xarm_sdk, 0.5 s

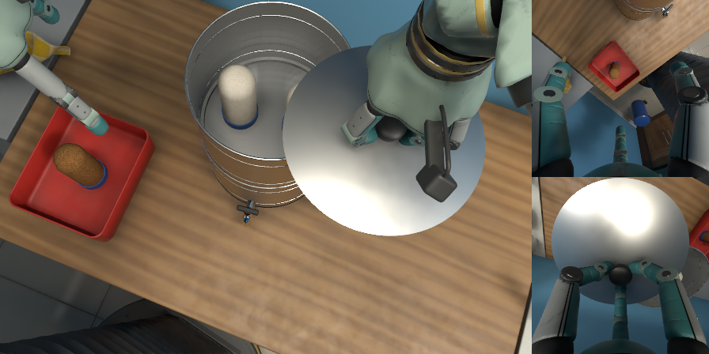R 577 -91 364, -1 0 -100, 0 100 0, 22, tips 0 -20 146, 17 11 146, -14 9 146. L 421 241 358, 0 -1 -100, -2 -100 1, 142, tips 0 82 147, 71 -41 147, -72 -41 147. Camera 368 -74 797, 21 13 -97, 54 -84 1
right.set_servo_cartesian([576.7, -91.0, 364.2, -179.9, -0.3, -180.0])
right.set_gripper_position(130)
right.move_thumb(0.0, -19.9, 145.8)
right.move_index(17.2, 11.5, 145.7)
right.move_middle(-13.6, 8.7, 145.8)
left.set_servo_cartesian([420.7, 240.7, 358.4, 179.6, -0.1, -0.9])
left.set_gripper_position(850)
left.move_thumb(0.0, 82.1, 146.8)
left.move_index(71.0, -40.9, 146.8)
left.move_middle(-71.5, -40.9, 146.7)

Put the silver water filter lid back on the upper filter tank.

right.set_servo_cartesian([584.9, -7.5, 364.8, -180.0, -0.1, -180.0])
right.set_gripper_position(44)
right.move_thumb(-2.0, 1.1, 134.8)
right.move_index(-8.8, -3.4, 128.7)
right.move_middle(12.4, -5.3, 128.8)
left.set_servo_cartesian([420.6, 240.9, 358.4, 179.6, -0.1, -0.9])
left.set_gripper_position(848)
left.move_thumb(0.0, 82.0, 146.8)
left.move_index(70.5, -40.6, 146.9)
left.move_middle(-71.5, -40.8, 146.8)
